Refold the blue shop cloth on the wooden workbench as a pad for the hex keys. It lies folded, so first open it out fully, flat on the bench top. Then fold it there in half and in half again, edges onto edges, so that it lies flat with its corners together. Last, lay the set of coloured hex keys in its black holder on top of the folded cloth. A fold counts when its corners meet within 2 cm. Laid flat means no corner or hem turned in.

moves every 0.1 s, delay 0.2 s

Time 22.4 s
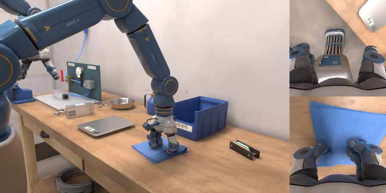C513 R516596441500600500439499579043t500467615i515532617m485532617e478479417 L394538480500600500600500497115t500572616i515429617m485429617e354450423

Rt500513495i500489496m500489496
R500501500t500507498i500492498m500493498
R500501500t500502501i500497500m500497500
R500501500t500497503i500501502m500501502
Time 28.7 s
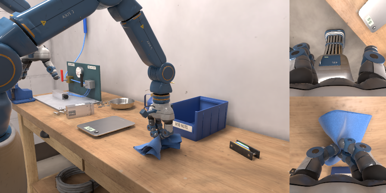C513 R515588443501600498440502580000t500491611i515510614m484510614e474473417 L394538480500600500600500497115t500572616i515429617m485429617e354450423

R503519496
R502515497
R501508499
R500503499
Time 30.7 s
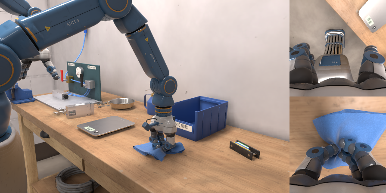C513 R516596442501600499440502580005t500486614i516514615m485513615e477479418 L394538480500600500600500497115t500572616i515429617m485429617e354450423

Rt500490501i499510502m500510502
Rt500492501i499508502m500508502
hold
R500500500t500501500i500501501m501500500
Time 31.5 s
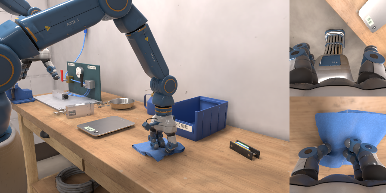C513 R517595442501600499440502580020t500478614i515521616m485520616e477479418 L394538480500600500600500497115t500572616i515429617m485429617e354450423

Rt500502500i500498500m500498500
Rt500497503i500501502m500502502
Rt500495503i500503502m500503502
R500499500t500498502i500501501m500501501
R500498500t500499501i500501501m500501501
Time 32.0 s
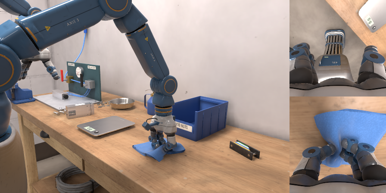C513 R517596442501600499440502580011t500483613i515517615m485516615e477479418 L394538480500600500600500497115t500572616i515429617m485429617e354450423

R500498500t500503499i500498500m500498500
Rt500507496i500494497m500494497
Rt500509495i500492496m500492496
Rt500509495i500492496m500492496
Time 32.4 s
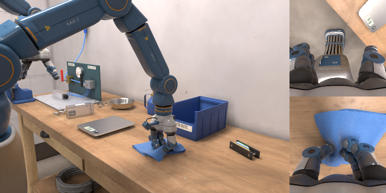C513 R517595442501600499440502580011t500483614i515517616m485516616e477479418 L394538480500600500600500497115t500572616i515429617m485429617e354450423

hold
hold
Ri500496498m500496498
hold
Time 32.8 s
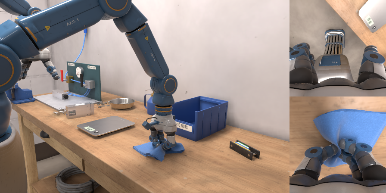C513 R517595442501600499440502580000t500489611i515511613m485510613e477479418 L394538480500600500600500497115t500572616i515429617m485429617e354450423

hold
hold
Rm500496498
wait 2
R499493501t500504498i500497499
R497485502t500503499m500497499
R496479504i500498499m500498499
R496477504i500498499
R497480503t500503499i500498500m500498499
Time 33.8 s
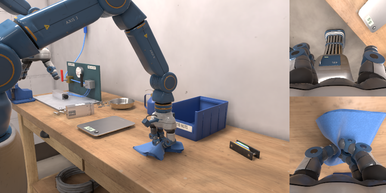C513 R516591442501600499440502580000t500489611i515510613m485510614e474474417 L394538480500600500600500497115t500572616i515429617m485429617e354450423

R498486503
R499493501
hold
hold
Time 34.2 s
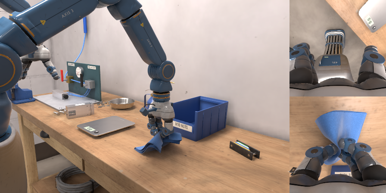C513 R515583444501600499440502580000t500489612i515510614m485510614e472470416 L394538480500600500600500497115t500572616i515429617m485429617e354450423

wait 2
R500501500
R501507499
R503515497
R504520496
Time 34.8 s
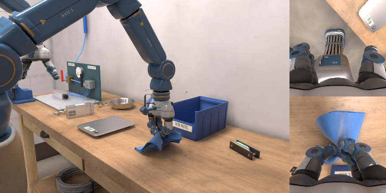C513 R515584444501600499440502580000t500489612i515510614m485510614e473471417 L394538480500600500600500497115t500572616i515429617m485429617e354450423

R504521496
R503519496
R501515497
R501508498
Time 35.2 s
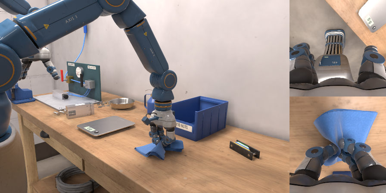C513 R516593442501600498440502580000t500489612i515510614m485510614e476478418 L394538480500600500600500497115t500572616i515429617m485429617e354450423

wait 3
Rt500501499i500499499m500499499
Rt500496501i500504501m500504501
Rt500490503i500510503m500510503
Rt500488503i500511503m500511503
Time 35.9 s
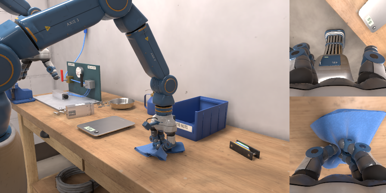C513 R517595442501600499440502580000t500489612i515510614m485511614e477479418 L394538480500600500600500497115t500572616i515429617m485429617e354450423

Rt500489503i500511503m500510503
Rt500494501i500510502m500508502
Rt500498501i500509502m500507502
Ri500508502
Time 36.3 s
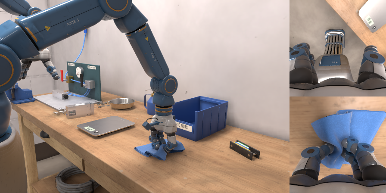C513 R517595442501600499440502580020t500477615i515519616m485520617e477479418 L394538480500600500600500497115t500572616i515429617m485429617e354450423

R499499501
R499496501i500505502
R500495500t500503500i500497501m500496500
Ri500495500m500494499
